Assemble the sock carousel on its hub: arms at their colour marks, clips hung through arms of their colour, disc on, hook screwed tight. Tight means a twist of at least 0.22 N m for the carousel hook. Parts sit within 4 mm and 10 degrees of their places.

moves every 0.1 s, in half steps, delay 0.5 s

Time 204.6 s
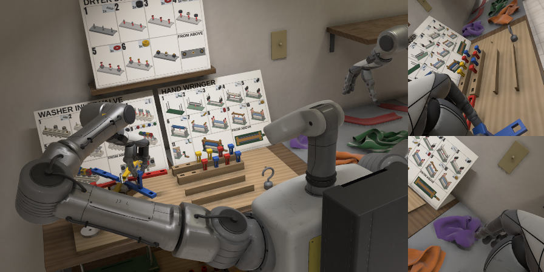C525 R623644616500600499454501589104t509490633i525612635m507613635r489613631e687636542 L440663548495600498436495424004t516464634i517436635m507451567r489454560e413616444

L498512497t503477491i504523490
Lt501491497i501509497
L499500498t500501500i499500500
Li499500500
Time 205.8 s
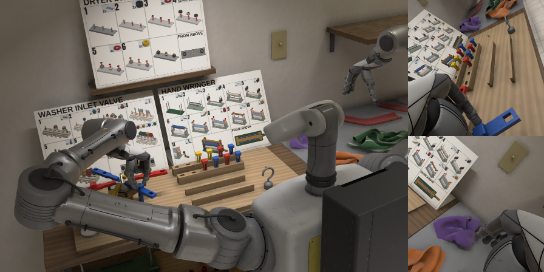C525 R623644616500600499454501589104t509490633i525612635m507613635r489613631e687636542 L439674548495600499436496424008t516466633i517433636m507451567r489454560e411619444

L506454501500498500500r500501504e508480507
L523452523500486500500m499499504
L544462547500474500500
L557476560502466499500m500500501
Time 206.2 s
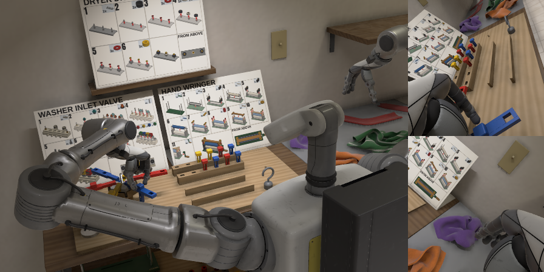C525 R623644616500600499454501589104t509490633i525612635m507613635r489613631e687636542 L439674548495600499436496424014t515471634i516428635m507453573r489455566e411619444

L559488563502464499500m500500501
L559498563502464499500e522468567
L561504564503464498500e526468571
L562506566504464499500e528472577
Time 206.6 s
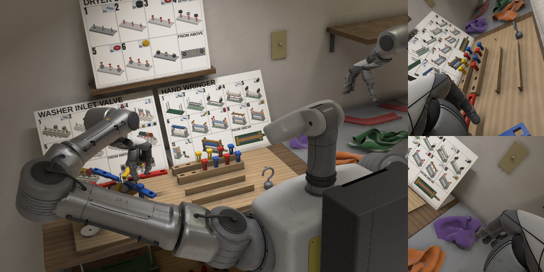C525 R623644616500600499454501589104t509490633i525612635m507613635r489613631e687636542 L443666551495600498441496419014t515471635i516428635m507453579r489456571e413616445

L562506563504464499500e531476582
L561508561504464499500e536480584
L558508561504464499500e541482585
L557510562503464500500
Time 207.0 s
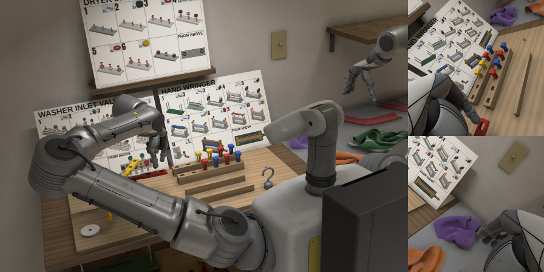C525 R623644616500600499454501589104t509490633i525612635m507613635r489613631e687636542 L455664565497600497464496407014t515471635i516428635m507453580r489456571e416610458

L558512561503464500500
L557516562504462499500
L557516562504464499500
L545514551503472500500e558496574
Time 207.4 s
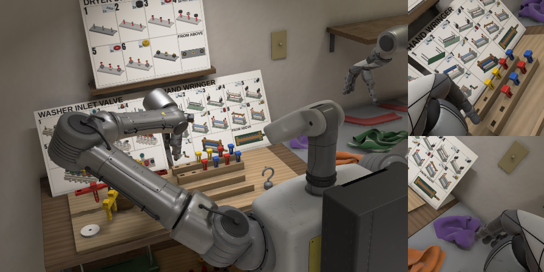C525 R623644616500600499454501589104t509490633i525612635m507613635r489613631e687636542 L469666579499600498490497400014t515470635i516428635m507453580r489456571e423604475

L533510535503480500500
L518504516502488499500
hold
hold
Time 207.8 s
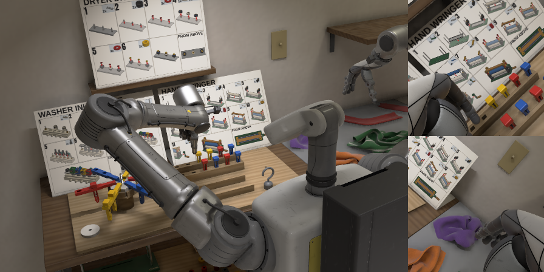C525 R623644616500600499454501589104t509490633i525612635m507613635r489613631e687636542 L481668593500600499518499402014t515470635i516428635m507453580r489456571e434601493

hold
L499528496501498502500
L498554494501496502500
L496558495500496500500
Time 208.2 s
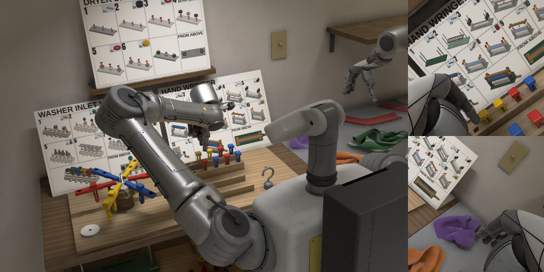C525 R623644616500600499454501589104t509490633i525612635m507613635r489613631e687636542 L488670600500600499530499405014t515470635i516428635m507453580r489456571e443601504

L495546497
L498532494e499514511
L501518494
L500506497
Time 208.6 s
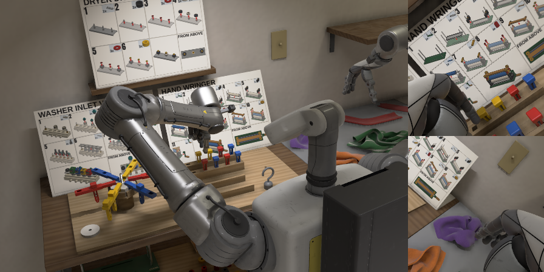C525 R623644616499600499454501589104t509490633i525612635m507613635r489613631e687636542 L488674600500600499531500405014t515470635i516428635m507453580r489456571e443602505

hold
hold
Lt501497500i500501500
Lt501494500i500505500
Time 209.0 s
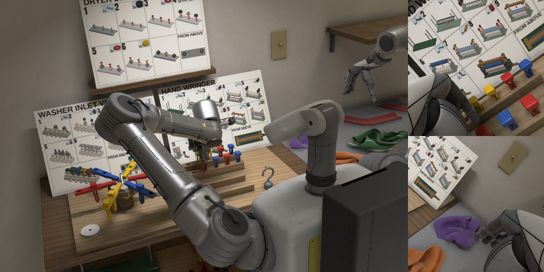C525 R623644616500600499454501589104t509490633i525612635m507613635r489613631e687636542 L487683599500600499533499405014t515470635i516428635m507453580r489456571e442606508

L500498497t501494500
Lt501495500i500505500
Lt501495500i501505500
Lt501494498i501506498
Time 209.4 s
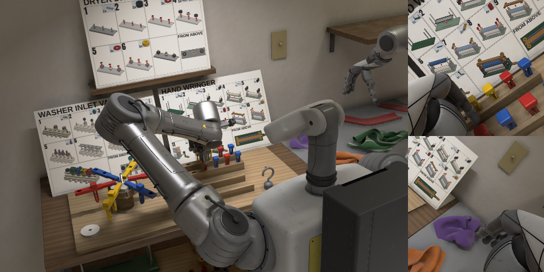C525 R623644616500600499454501589104t509490633i525612635m507613635r489613631e687636542 L487684600500600499532499405014t515470635i516428635m507453580r489456571e442607508

Lt502483494i503517494m500500497r500500498
Lt503472488i505526488r500500497
L499494498t503470487i505529487m500500496r500500497
L498474497t503470487m500500497r500500497
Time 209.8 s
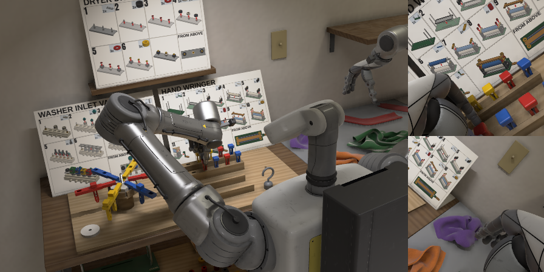C525 R623644616500600499454501589104t509490633i525612635m507613635r489613631e687636542 L487684599500600499532499405006t516465635i517433636m507453580r489456571e442607508

L496450495t503470487m500500497r500500497
L496422495t503471487m500500497r500500497
L492406493t503471487m500500497r500499497e513458472
L463420478t503471487m500500497r500499497e493466455
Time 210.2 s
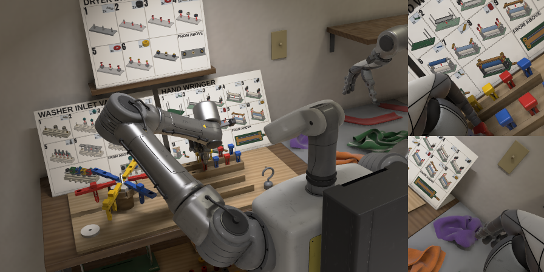C525 R623644616500600499454501589104t509490633i525612635m507613635r489613631e687636542 L487684600500600499532499405003t516462634i517435635m507453577r489456569e442607508

L431442460t503471488m500500497r500499497e465482436
L409460449502500499500t503471488m500500497e449496426
L402468447t503471487m500500497r500499498e448504424
L404476446t503471487m500499498e451508424
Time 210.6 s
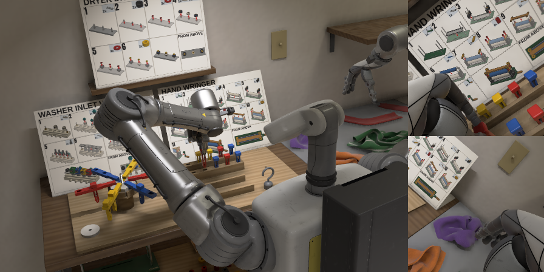C525 R623644616500600499454501589104t509490633i525612635m507613635r489613631e687636542 L486672599500600499532500405002t517462634i517434635m507453573r489456565e442603505

L408478445500500500500t503471487r499499499e456512425
L410480446t503471487m500499499e460514427
L408482448501500502500t503471488i506529487r500499500e464516429
L406484449t503471488e468520431
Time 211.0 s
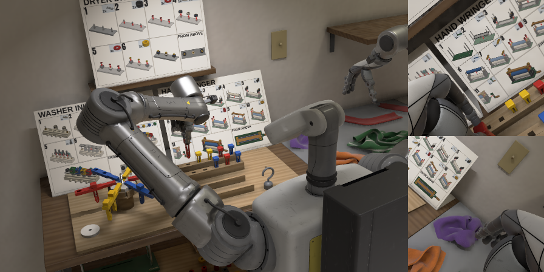C525 R623644616500600499454501589104t509490633i525612635m507613635r489613631e687636542 L471660591500600501532500405002t516462634i517434635m507453570r489455561e436598492

L402486447502500499500t503471487e473522430
L402488447t503471487
L401492445t503471487
L401496445501502502500t503471487
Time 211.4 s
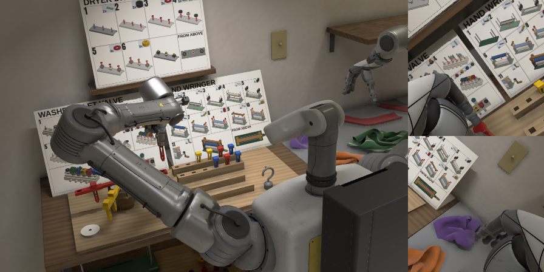C525 R623644616499600499454501589104t509490633i525612635m507613635r489613631e687636542 L451656581500600501532501405003t517462634i517434635m507451568r489454560e426600474

L405496447t503471488
L406500449t503471488e490520452
L406504452500500500500t503471487e492518458
L406512452t503471487e492522461
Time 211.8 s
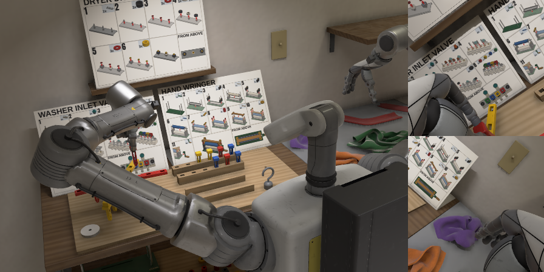C525 R623644616499600499454501589104t509490633i525612635m507613635r489613631e687636542 L430653570501600503532502405003t517462634i517434635m507451568r489453560e419605458

L412522450502500499500t503471487e493524462
L431526460t503471487
L453522473t503471487
L477512487500498503500t503471487
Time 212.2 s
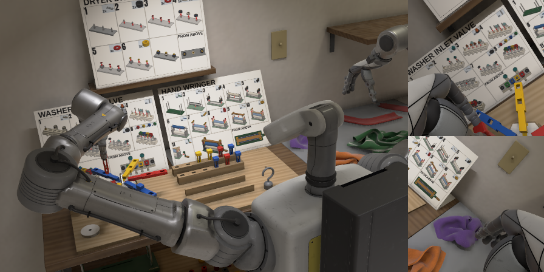C525 R623644616499600499454501589104t509490633i525612635m507613635r489613631e687636542 L409653559501600503531503405003t516462634i517434635m507451568r489453560e415611445

Lt503471488
L502498499t503471487i506530486
Lt503471487
L500500497t503471487
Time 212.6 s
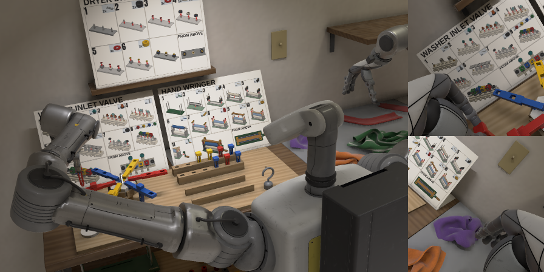C525 R623644616500600499454501589104t509490633i525612635m507613635r489613631e687636542 L393658551502600504531504405003t517462634i517434635m507451568r489453560e414616437

L498502497502502496500t503471487
L498504497503502495500t502471487
L498506497t502471487
L499510496t502471487
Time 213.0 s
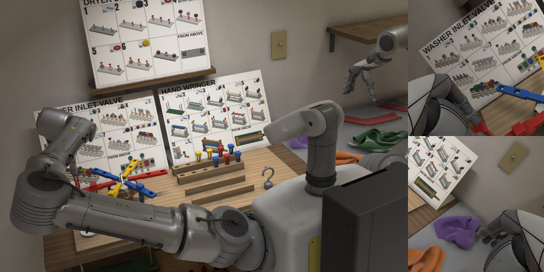C525 R623644616500600499454501589104t509490633i525612635m507613635r489613631e687636542 L391659550501600504531504405003t517462634i517434635m507451568r489453560e413617436

L500510497t502471487
L502510499t502471487
L502510499t502471487
L500510497t502471487
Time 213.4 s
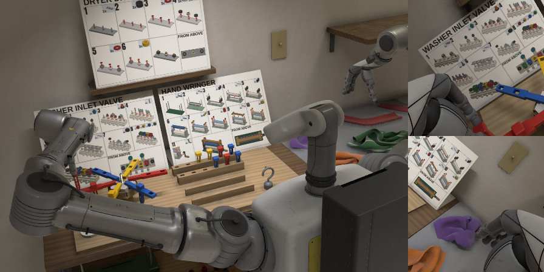C525 R623644616500600499454501589104t509490633i525612635m507613635r489613631e687636542 L390660550503600505531504405003t516462634i517435635m507451568r489453560e413617435

Lt502471487
Lt502471487
Lt502471488
Lt502471488
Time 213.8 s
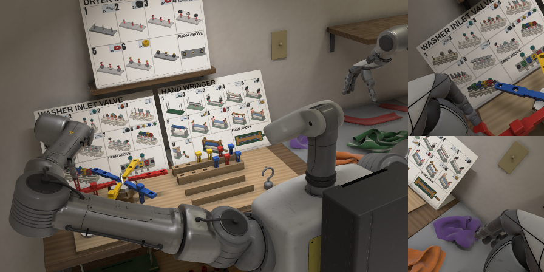C525 R623644616500600499454501589104t509490633i525612635m507613635r489613631e687636542 L390662550503600505531504405003t516462634i517435635m507451568r489453560e413618435

L500504500t502471487
L500524500t502471487
L502546499t502471487
L502546499t502471487
L502534499t502471487
L502520499t502471487
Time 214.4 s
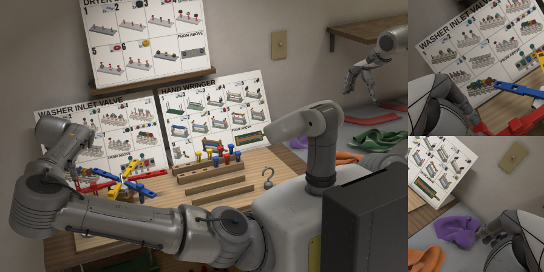C525 R623644616500600499454501589104t509490633i525612635m507613635r489613631e687636542 L390663550503600505531504405003t516462634i517435635m507451568r489453560e413618435

L502512499t501478492i504523491
Lt500492498i501508498
Lt500501500i500499500
hold
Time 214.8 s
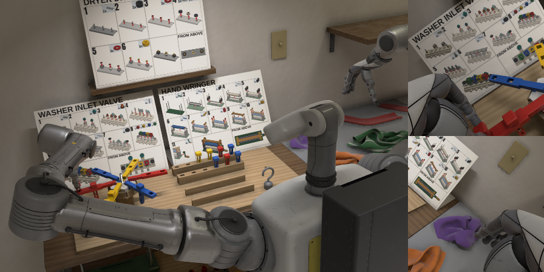C525 R623644616500600499454501589104t509490633i525612635m507613635r489613631e687636542 L390671550503600505531504405003t516462634i517435635m507451568r489453560e412620435

hold
Lt500500499i500500499
Lt500502500i500498500
Lt499507500i500495500m500501503r500501503
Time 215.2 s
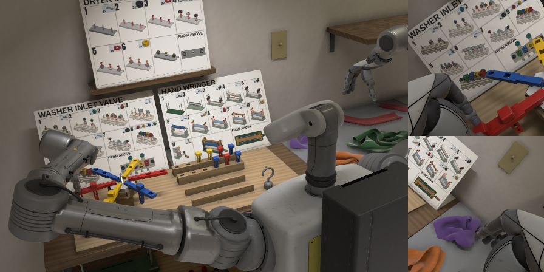C525 R623644616500600499454501589104t509490633i525612635m507613635r489613631e687636542 L390675550503600505531504405004t516463634i517434635m507451568r489453560e412621435

Li500495500m500501505r500503506
Lt499504500i499498500m500501508r500503507
L502496499i500501500m500501508r500502507
L507478502m500502505
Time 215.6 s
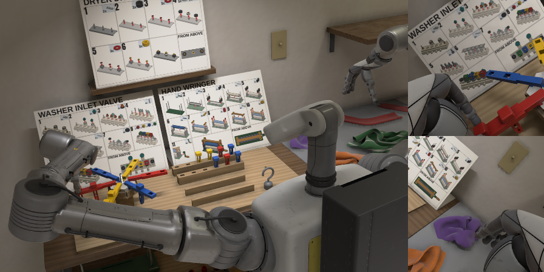C525 R623644616500600499454501589104t509490633i525612635m507613635r489613631e687636542 L390674550503600505531504405007t516465634i517432635m507451568r489453560e412621435

L519458511t500499500i500501500m500500502r500500503
L546456530m500499502e507474528
L574466546497500500500
L589478558
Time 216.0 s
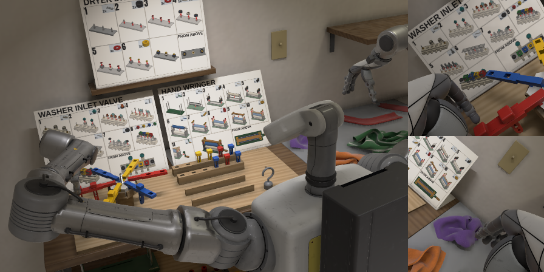C525 R623644616500600499454501589104t509490633i525612635m507613635r489613631e687636542 L390674550503600505531504405015t515471634i516427635m507453573r489456566e412621435

L589492562498500501500m499500501
L592502562e509476569
L593508560500500500500m500500501e514476573
L590508559498500501500
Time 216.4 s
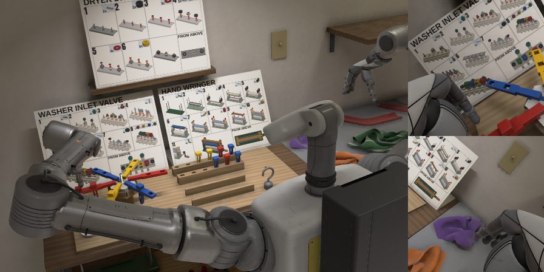C525 R623644616500600499454501589104t509490633i525612635m507613635r489613631e687636542 L395668553503600506531505405014t515470634i516428635m507454578r489457571e413618438

L585510563
L582510563
L581512561500500500500e526486584
L583512557e531486585
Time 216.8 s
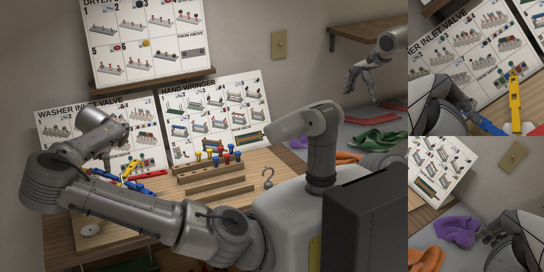C525 R623644616500600499454501589104t509490633i525612635m507613635r489613631e687636542 L415666567502600504531503405013t515470634i516428635m506453580r489457571e414613451

L584512556498500501500e536490584
L586516557e538498587
L587518562e544500588
L588518560500500500500e549502588
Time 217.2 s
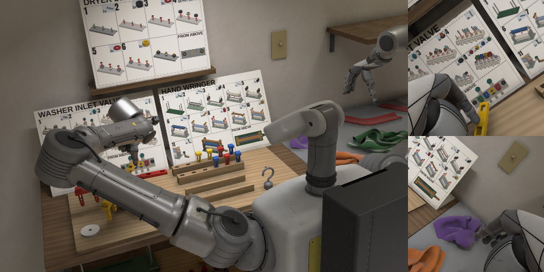C525 R623644616500600499454501589104t509490633i525612635m507613635r489613631e687636542 L433668580502600502531502405013t515470634i516428635m507453580r489457571e418609468

L590516559e555506586
L587516559501500502500e558508584
L580516557500500503500e559512578
L561512546e551512562
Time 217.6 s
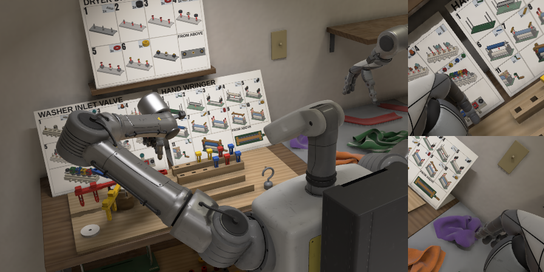C525 R623644616500600499454501589104t509490633i525612635m507613635r489613631e687636542 L452671593501600501531500405013t515470634i516428635m507453580r489457571e426607486

L543510532
L521502514
L506498501
hold
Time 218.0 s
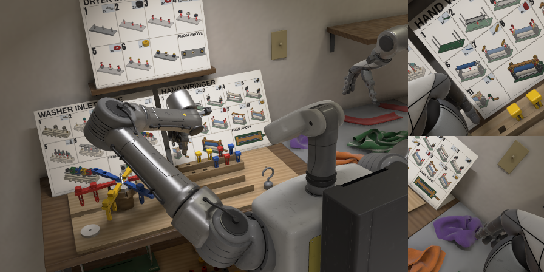C525 R623644616500600499454501589104t509490633i525612635m507613635r489613631e687636542 L471676607500600500531500405013t515470634i516428635m507453580r489457571e438607504

hold
hold
hold
L499512498
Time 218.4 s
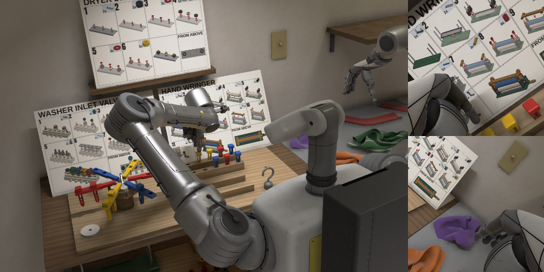C525 R623644616500600499454501589104t509490633i525612635m507613635r489613631e687636542 L482678615499600499531499405013t515470634i516428635m507453580r489457571e446609514

L502524499
L502526499
L499518498
L498512497
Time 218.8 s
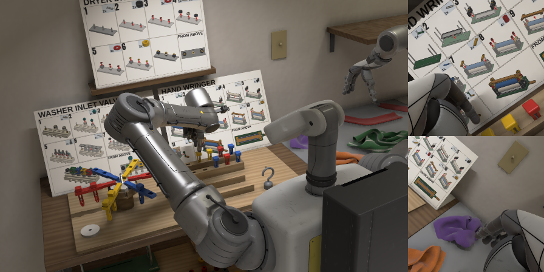C525 R623644616500600499454501589104t509490633i525612635m507613635r489613631e687636542 L482678615499600500531500405013t515470634i516428635m507453580r489457571e446609514

L498506497
hold
hold
Lt500499500i500501500
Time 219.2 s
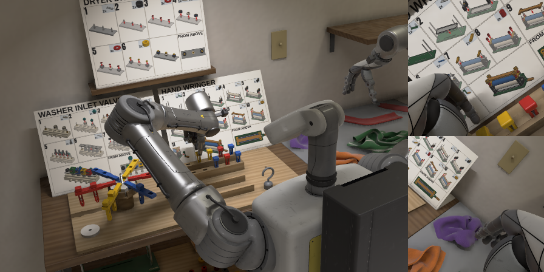C525 R623644616500600499454501589104t509490633i525612635m507613635r489613631e687636542 L482682615499600500531500405013t515470634i516428635m507453580r489457571e446611515

Lt501496500i500504500
hold
Lt500496500i500505500
Lt500497500i500505500
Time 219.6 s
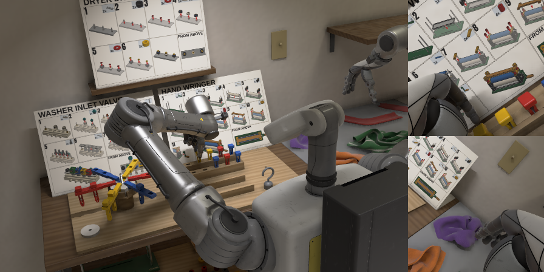C525 R623644616500600499454501589104t509490633i525612635m507613635r489613631e687636542 L482684615499600500531500405013t515470634i516428635m507453580r489457571e445612515

Lt500497500i500505500
L500494497t500496499i501505499
L499474496t501484495i502515494m500500497r500500498
L498446494t503474490i505525489r500500497e509474488
L493418491500498500500t503470487i505528487m500500496r500500497e511460481
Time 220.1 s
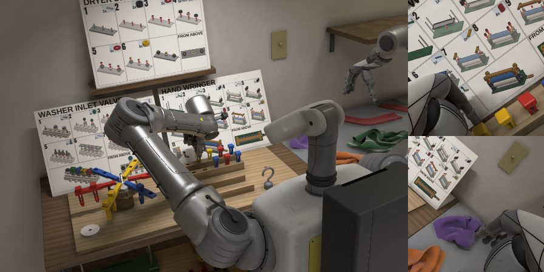C525 R623644616500600499454501589104t509490633i525612635m507613635r489613631e687636542 L482684615499600500531500405007t516466634i517433636m507453580r489457571e445612515

L486406486500494500500t503470487m500500497r500500497e510458477
L467418478500482500500t503471488i503529487m500500497r500500497e505462473
L447440468498470501500t503472488m500500497r500500497e501468472
L435460462498464501500t503471488m500500497r500499497e495474471
